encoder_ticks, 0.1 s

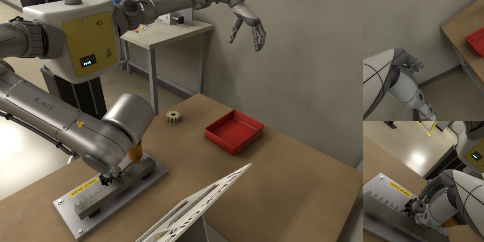R joints 98 60 -115 70 -46 101 24, 578 -325 76, 1 -1 -100, -99 14 -1, 32, tips 15 26 134, 26 75 135, 6 75 136, -11 44 71. L joints 58 85 -37 123 74 -80 54, 607 365 211, 0 0 -100, -100 0 0, 104, tips 9 10 133, 25 -112 135, 7 -113 135, -11 -113 131. Torso joints 620. Base. Camera 967 -545 542, -47 64 -61, 80 60 1
3159,2736,744,2841,1530,3197,2325,32,15,26,134,26,75,135,6,75,136,-11,44,71,2710,3011,1633,3452,2889,1136,2663,104,9,10,133,25,-112,135,7,-113,135,-11,-113,131,620,0,0,2048

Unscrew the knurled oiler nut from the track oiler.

3124,2810,759,2871,1660,3079,2592,33,15,26,134,26,74,135,6,75,136,-11,44,72,2710,3011,1633,3452,2889,1135,2663,104,9,10,133,25,-112,135,7,-113,135,-11,-113,131,620,0,0,2048
